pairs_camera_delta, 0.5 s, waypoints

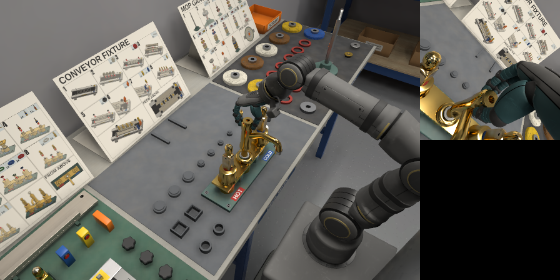R 99 -44 846, 5 71 70, -82 -37 44, 24, tips 14 21 104, 19 57 105, 5 58 105. Base. Camera 779, -1 -69 -72

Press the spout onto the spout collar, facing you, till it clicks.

position x=+0 y=+22 z=+22 rotation rx=+0.1 ry=-0.1 rz=-0.3 grip=-14 thumb thumb_x=+2 thumb_y=+29 thumb_z=-11 index index_x=-2 index_y=-15 index_z=-5 middle middle_x=+0 middle_y=-14 middle_z=-5 | base forward=+0 left=+0 turn_left=+0.0
